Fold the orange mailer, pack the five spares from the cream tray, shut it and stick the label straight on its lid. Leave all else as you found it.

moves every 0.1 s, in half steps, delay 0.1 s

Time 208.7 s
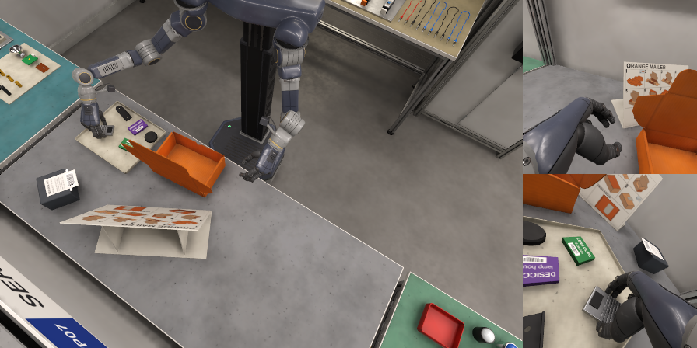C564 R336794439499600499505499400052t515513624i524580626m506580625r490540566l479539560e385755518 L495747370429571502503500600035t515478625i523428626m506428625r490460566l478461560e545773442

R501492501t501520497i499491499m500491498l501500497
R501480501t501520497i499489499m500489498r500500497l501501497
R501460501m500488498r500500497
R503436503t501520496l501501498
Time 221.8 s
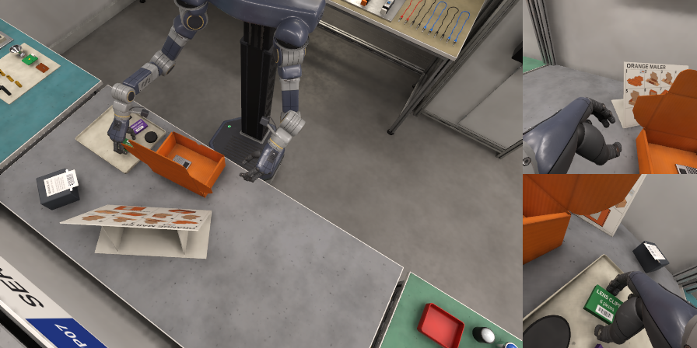C564 R367794420499600500462499408056t515511624i524582625m506583625r490541566l479539560e398767515 L495747370429571502503500600035t515478625i523428626m506428625r490460566l478461560e545773442

Rt500507500i500493500m500493500
Rt500507499m500499499l500501499
Rt501514498i499495499m500496499r500500497l501500497
Rt501520497i499492499m500493498
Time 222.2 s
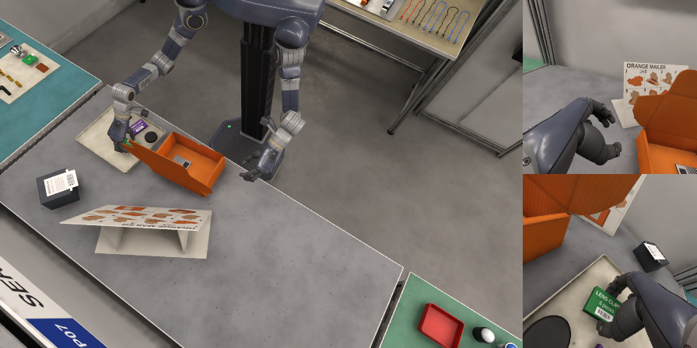C564 R367794420500600500462499408046t515516624i524577626m506577625r490541565l479539559e398767515 L495747370429571502503500600035t515478625i523428626m506428625r490460566l478461560e545773442

Rm500492498r500500497l501500497
Rt502520496i499489498m499489497r500500497l501500497
R499490501t502520496i499488498
R499474501r500500497l500500498
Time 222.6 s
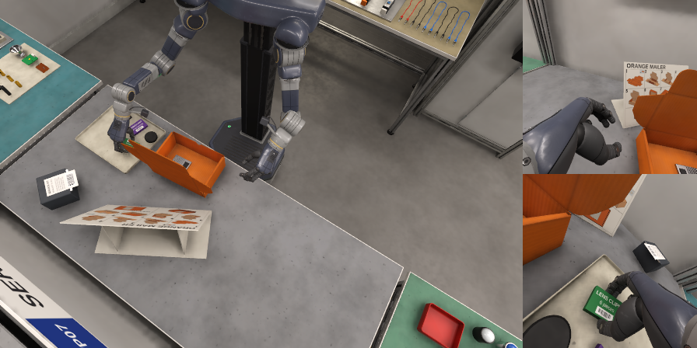C564 R367794420500600500462500408044t515517624i524576625m506577625r490540561l479539555e398767515 L495747370429571502503500600035t515478625i523428626m506428625r490460566l478461560e545773442

R500444500m500490498r500500497l500500498
R501426501e466472487
R501448501r500501497l500501498
hold
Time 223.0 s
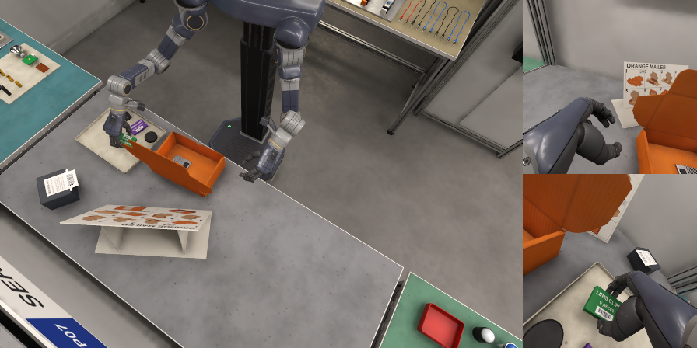C564 R367782420499600500462499408044t515517624i524576625m506577625r490540558l479539553e393763513 L496747370429571502503500600035t515478625i523428626m506428625r490460566l478461560e545773442

hold
hold
R554472492r499501499l500501499
R604448482500502500500
R622440480
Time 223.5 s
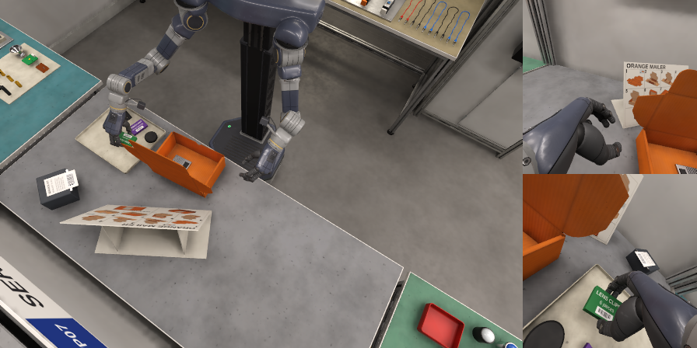C564 R375778419500600499462499408044t515517624i524576625m506577625r490542556l478541551e394763510 L495747370429571502503500600035t515478625i523428626m506428625r490460566l478461560e545773442

R624444479500504500500
R623464464e503480435
R621486449500502500500e510478425
R621502443500502500500e523482420
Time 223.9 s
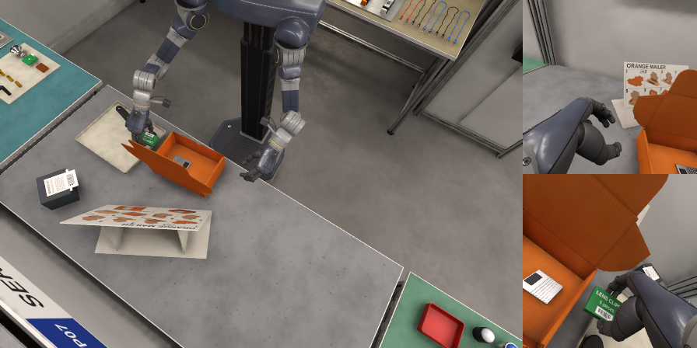C564 R402769411499600499459499409044t515517624i524576625m506576625r490542556l478541551e395759496 L496747370429571502503500600035t515478625i523428626m506428625r490460566l478461560e545773442

R622510442501502499500e534482420
R621512443500504500500e544480421
R620516448e551482425
R613524449499502499500e556484434
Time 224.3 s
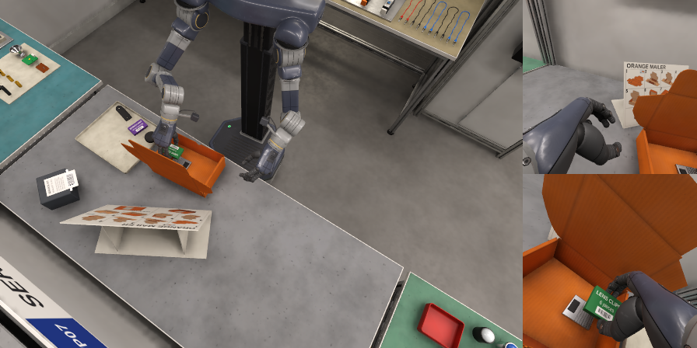C564 R428771398499600500457500410044t515517624i524576625m506576625r490542556l478541551e404755479 L496747369429571502503500600035t515478625i523428626m506428625r490460566l478461560e545773442

R599538455499502499500e555490450
R561576472e541512486
R525608488e523532519
R506592500e512530525
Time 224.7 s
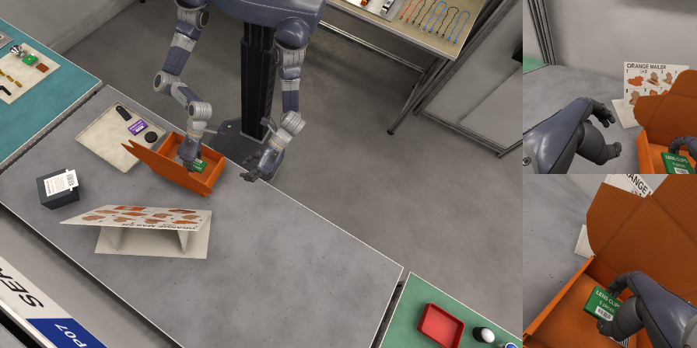C564 R446784389499600500456500410044t515517624i524576625m506576625r490542556l478541551e413757474 L496747369429571502503500600035t515478625i523428626m506428625r490460566l478461560e545773442

R499552504
R496522504
hold
hold
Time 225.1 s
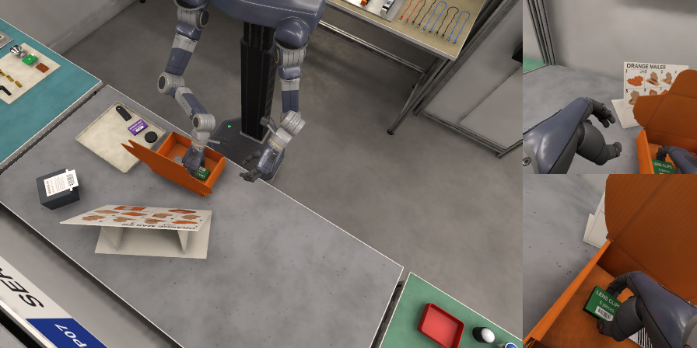C564 R447794389500600500456499410044t515517624i524576625m506576625r490542556l478541551e414760477 L496747370429571502503500600035t515478625i523428626m506428625r490460566l478461560e545773442

hold
Rt500516498i499492499m500492499r500501500l500501500
Rt500505500i500497500m500497500l500501500
Rt500499500i500501500m500501500r500499500l500499500
Rt500498500i500502500m500502500r500499500l500499500
Rt500497500i500503500m500504500
Rt500496500i500504500m500504500
Rt500489500i500511500m500512500r500498502l501500503
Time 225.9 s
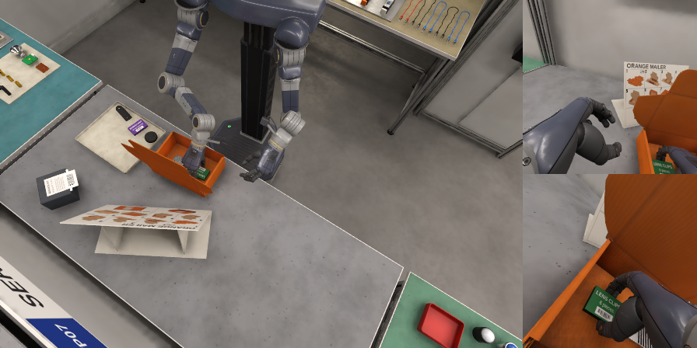C564 R447794389500600500456499410050t515514625i524579626m506579625r490541556l478541551e414760477 L496747369429571502503500600035t515478625i523428626m506428625r490460566l478461560e545773442

Rt500488500m500513500r500499506l501499503
Rt500489499m500512500l501499506
R499500501t500497500m500508500r500500504l500500504
R499494501t500501500r500500502l500500503
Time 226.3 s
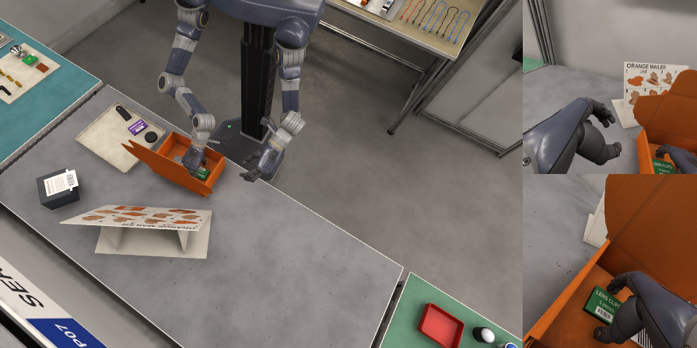C564 R447794389500600500456499410073t515502624i524589626m506591625r490540562l478540556e414760477 L496747370429571502503500600035t515478625i523428626m506428625r490460566l478461560e545773442

R494458503t500503500i500499500r500500502l500500502
R492416506m500497500r500500502
R492400506m500495500r500500502
R483406509m500495500r500500502l501500501e481464474
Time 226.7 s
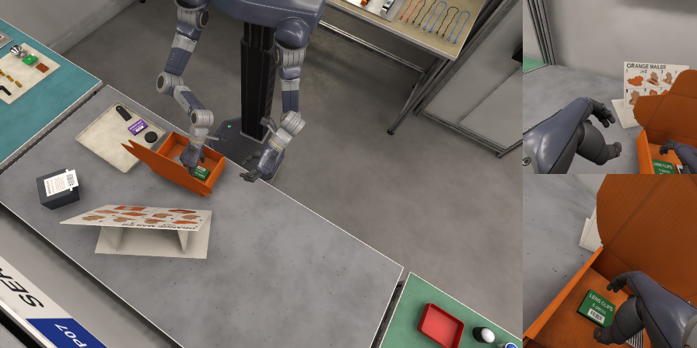C564 R446786390500600499456499410072t515504624i524589626m506594625r490540564l478540558e413757475 L496747369429571502503500600035t515478625i523428626m506428625r490460566l478461560e545773442

R440436532501496501500m500497500e457486514
R394468555501490501500e438514560
R372482564501488499500l500499501e438524584
R371484566501488499500e447522587
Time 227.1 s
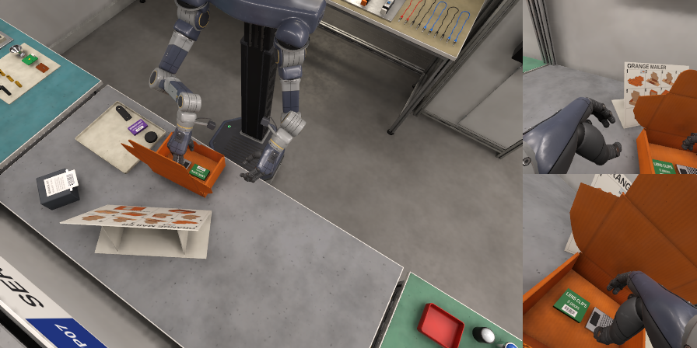C564 R429771398499600500460499408069t515505624i524588626m506589625r490540566l479540559e401756483 L496747369429571502503500600035t515478625i523428626m506428625r490460566l478461560e545773442

R372488564500488500500e455518587
R376496565500488500500e466518586
R389510572500488500500e483524588
R408528581500488500500e502532592
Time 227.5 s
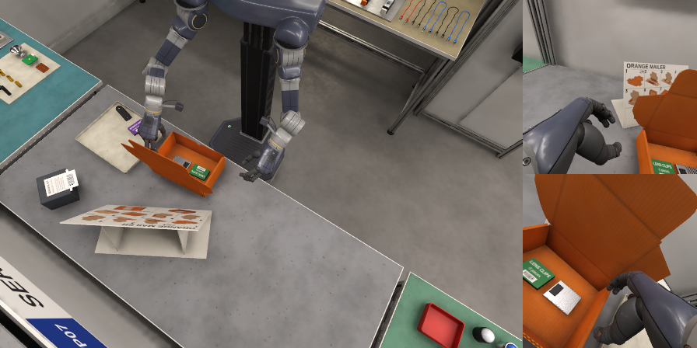C564 R401769412500600499469499405069t515505624i524588626m506589625r490540566l478539560e394761503 L496747370429571502503500600035t515478625i523428626m506428625r490460566l478461560e545773442

R436556596501488501500
R464570600501490501500
R484546564500494500500
R497514521
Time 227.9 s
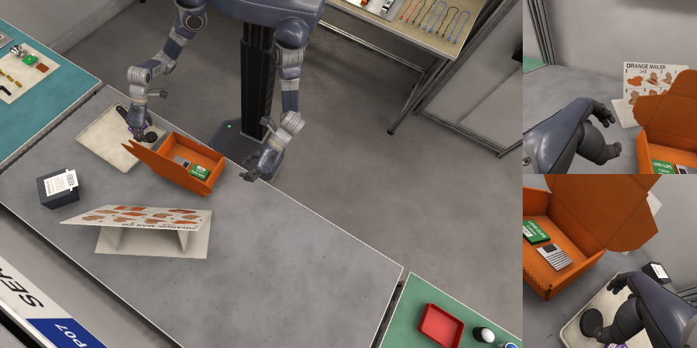C564 R389781432500600499476499403069t515505624i524588626m506589625r490540566l478539560e405772522 L495747370429571502503500600035t515478625i523428626m506428625r490460566l478461560e545773442

hold
hold
hold
hold
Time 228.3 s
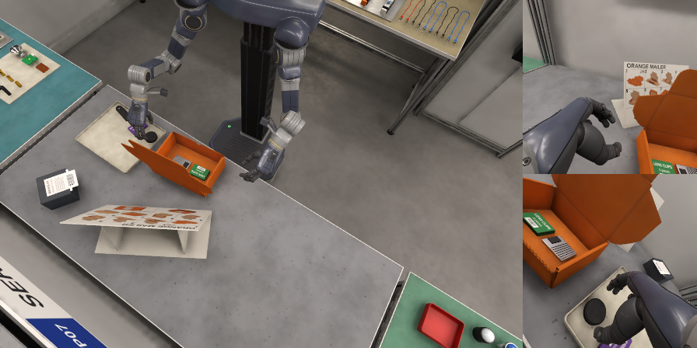C564 R389782432500600499477499403069t515505624i524588626m506589625r490540566l478539560e405772522 L495747369429571502503500600035t515478625i523428626m506428625r490460566l478461560e545773442

R499498504
R499498504
hold
R500500503
